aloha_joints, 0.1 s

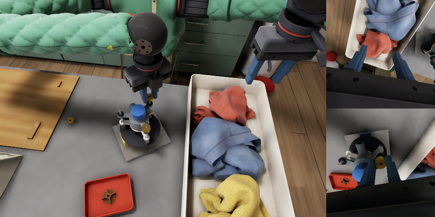R joints 104 20 -83 106 106 -97 -130, 636 106 1000, 0 0 -100, -62 78 0, 22. L joints 121 62 -90 107 113 -111 60, 648 378 1133, -1 0 -100, 17 -99 0, 56. Torso joints 455. Base. Camera 1002 172 1470, -57 -4 -82, -11 99 3
[2.111, 1.085, -1.565, 1.876, 1.972, -1.945, 1.042, 0.51, 1.819, 0.345, -1.443, 1.852, 1.846, -1.697, -2.271, 0.20, 0.455, 0.000, 0.000, 0.000]

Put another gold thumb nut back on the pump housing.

[2.110, 1.085, -1.566, 1.876, 1.971, -1.944, 1.041, 0.51, 1.830, 0.346, -1.467, 1.855, 1.850, -1.678, -2.004, 0.00, 0.455, 0.000, 0.000, 0.000]
